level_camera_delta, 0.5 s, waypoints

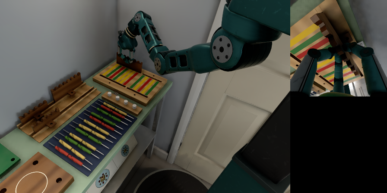R -33 583 911, 6 100 5, 100 -6 -2, 3, tips 0 -5 150, 15 9 153, -6 3 149. Base. Camera 653, 7 67 74, 99 -10 0

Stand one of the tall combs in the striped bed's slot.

R501502502500500499515t500485502i502501499m488507503 B500500500
